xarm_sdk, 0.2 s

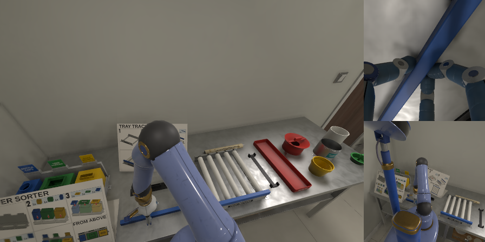R 355 215 20, 0 0 -100, 100 0 0, 10, tips 0 -19 145, 6 8 141, -6 8 141. Base. Camera 24 131 827, 77 -18 -61, -23 -97 0
arm.set_servo_cartesian([354.8, 215.1, 19.8, -180.0, -0.3, 90.2])
arm.set_gripper_position(63)
arm.move_thumb(0.0, -19.2, 144.7)
arm.move_index(6.0, 8.3, 141.2)
arm.move_middle(-6.0, 8.3, 140.7)
base.move(0.0, 0.0, 0.0)

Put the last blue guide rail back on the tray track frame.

arm.set_servo_cartesian([354.9, 215.2, 25.5, -180.0, -0.3, 90.2])
arm.set_gripper_position(0)
arm.move_thumb(0.0, 3.4, 132.7)
arm.move_index(-7.0, -6.0, 130.7)
arm.move_middle(5.9, -5.8, 130.3)
base.move(0.0, -0.1, 0.0)
